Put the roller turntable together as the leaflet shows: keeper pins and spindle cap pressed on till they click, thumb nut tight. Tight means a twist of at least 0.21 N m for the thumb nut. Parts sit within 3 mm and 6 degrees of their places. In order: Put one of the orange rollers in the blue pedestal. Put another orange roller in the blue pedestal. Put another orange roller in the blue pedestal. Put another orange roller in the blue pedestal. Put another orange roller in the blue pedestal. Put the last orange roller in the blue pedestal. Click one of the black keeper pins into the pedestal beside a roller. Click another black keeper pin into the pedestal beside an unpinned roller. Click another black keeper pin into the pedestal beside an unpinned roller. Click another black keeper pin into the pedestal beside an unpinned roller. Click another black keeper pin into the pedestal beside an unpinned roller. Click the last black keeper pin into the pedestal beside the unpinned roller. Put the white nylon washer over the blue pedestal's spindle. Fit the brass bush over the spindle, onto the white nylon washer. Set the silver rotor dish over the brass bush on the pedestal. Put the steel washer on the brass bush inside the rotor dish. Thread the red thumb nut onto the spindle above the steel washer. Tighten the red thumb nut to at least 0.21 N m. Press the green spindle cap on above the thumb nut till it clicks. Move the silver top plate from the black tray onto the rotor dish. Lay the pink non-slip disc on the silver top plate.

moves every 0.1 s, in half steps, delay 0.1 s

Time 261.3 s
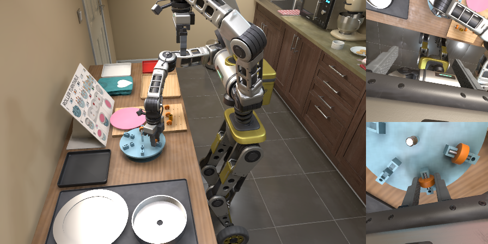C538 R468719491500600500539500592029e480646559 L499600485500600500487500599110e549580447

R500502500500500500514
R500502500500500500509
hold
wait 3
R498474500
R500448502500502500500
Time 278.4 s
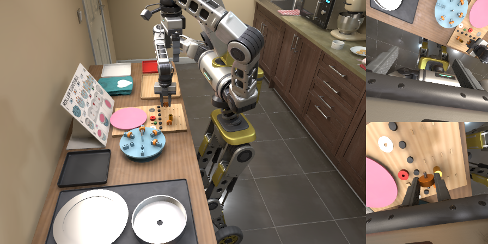C538 R476707554499600500600501496029e469634624 L491600472500600500473500596110e546579442

R454468427500528500500
R453486421500528500500e463480421
R453498419500528500500
R453502421498526500500
R452500423498526500500
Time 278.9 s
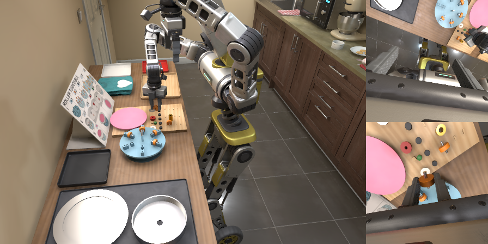C538 R463701531500600501595500468029e458628601 L491600472500600500473500596110e546580442

R454498423500528502500
R455498421500528502500
R455498421498528502500
R453498421498528500500e493502424
R451498421500528500500
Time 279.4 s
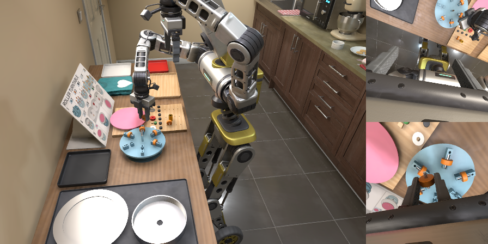C538 R452700512500600500584500446029e455629584 L491600472500600500473500596110e546580442

R449500420500526502500
R451506421500526502500
R450512426498528502500
R459538442498528502500
R472560461500526502500
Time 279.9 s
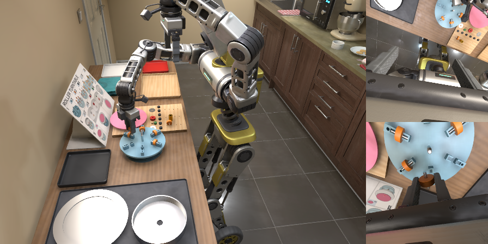C538 R440702491501600500567499426029e456633562 L491600472500600500473500596110e546579442

R487560480500516502500
R497544495
R499522504
hold
R500502502
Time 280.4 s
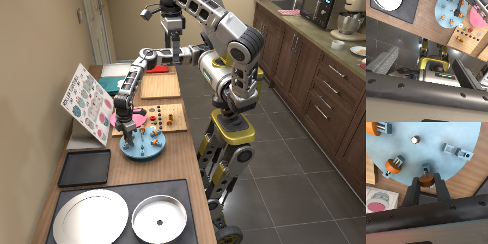C538 R437713487500600500560500420029e457641554 L491600472500600500473500596110e546579442

hold
R500500500
hold
R500500498
hold
R500504498
R498510498
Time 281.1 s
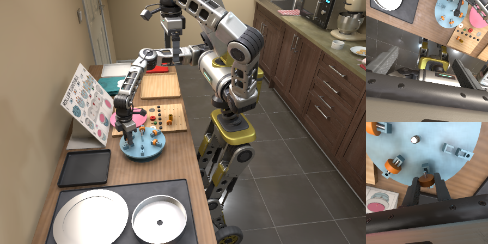C538 R437714487500600500560500420029e457641554 L491600472500600500473500596110e546579442

R498514498
R500514500
R500510500
hold
hold
